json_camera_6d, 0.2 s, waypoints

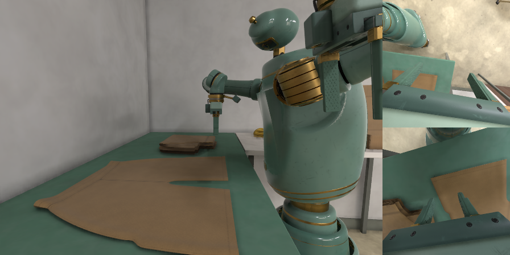R 105 14 902, 0 99 12, -13 12 -98, 56. L 200 -28 262, 13 99 11, -20 13 -97, 110. Base. Camera 259, -1 -99 -12
{"right": {"position": [0.105, 0.014, 0.902], "rotation": [0.992, 0.012, -0.129, -0.129, 0.121, -0.984], "gripper": 0.056}, "left": {"position": [0.200, -0.028, 0.262], "rotation": [0.972, -0.103, -0.211, -0.197, 0.131, -0.972], "gripper": 0.110}, "base": [0.000, 0.000, 0.000]}

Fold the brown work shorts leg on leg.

{"right": {"position": [0.116, 0.045, 0.917], "rotation": [0.993, 0.005, -0.117, -0.117, 0.122, -0.986], "gripper": 0.053}, "left": {"position": [0.200, -0.028, 0.262], "rotation": [0.972, -0.104, -0.211, -0.197, 0.130, -0.972], "gripper": 0.110}, "base": [0.000, 0.000, 0.000]}
